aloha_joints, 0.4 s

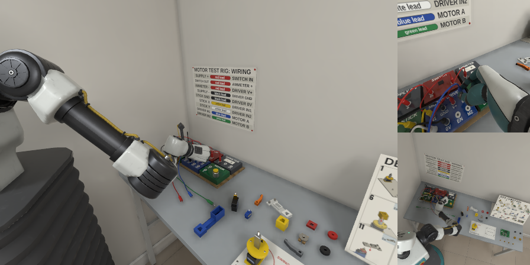R joints -20 42 89 -17 -54 146, 360 -591 83, 64 -13 -75, -21 -98 0, 0, tips 15 37 124, 16 59 126, 7 44 66, -10 42 59, -21 41 54. Torso joints 452. Base. Camera -463 -476 580, 91 -11 -41, -15 -99 -7
[-0.353, 0.726, 1.554, -0.297, -0.945, 2.544, 0.00, 0.015, 0.037, 0.124, 0.016, 0.059, 0.126, 0.007, 0.044, 0.066, -0.010, 0.042, 0.059, -0.021, 0.041, 0.054, 0.452, 0.000, 0.000, 0.000]

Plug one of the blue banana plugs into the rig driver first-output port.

[-0.359, 0.731, 1.558, -0.296, -0.945, 2.549, 0.00, 0.016, 0.042, 0.123, 0.017, 0.054, 0.125, 0.007, 0.044, 0.068, -0.010, 0.042, 0.059, -0.021, 0.041, 0.054, 0.452, 0.000, 0.000, 0.000]
